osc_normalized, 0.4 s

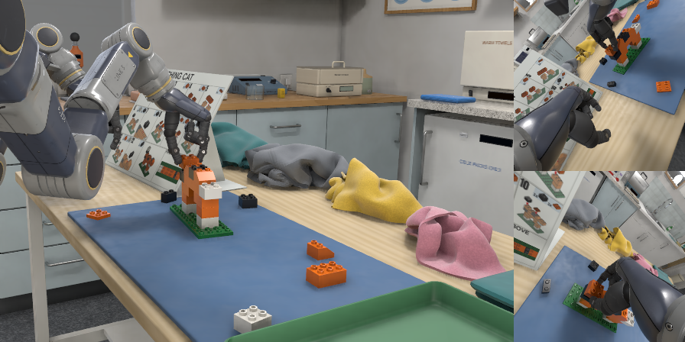R 492 186 121, 1 0 -100, 99 -11 1, 15, tips 15 26 125, 15 68 126, 7 45 62, -10 43 56, -22 42 51. L 378 391 122, 0 -1 -100, -86 51 -1, 25, tips 15 -19 124, 15 -75 125, 6 -44 74, -10 -40 66, -21 -39 59. Base. Camera 44 -829 338, 50 84 -22, 86 -51 2

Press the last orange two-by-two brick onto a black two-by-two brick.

[-0.005, -0.021, -0.004, -0.001, 0.002, -0.014, 0.99, 0.000, 0.000, 0.000, 0.000, 0.000, 0.000, 0.000, 0.000, 0.000, 0.000, 0.000, 0.000, 0.000, 0.000, 0.000, 0.000, 0.000, 0.000, 0.000, 0.000, 0.000, 0.47, 0.000, 0.000, 0.000, 0.000, 0.000, 0.000, 0.000, 0.000, 0.000, 0.000, 0.000, 0.000, 0.000, 0.000, 0.000, 0.000, 0.000, 0.000]
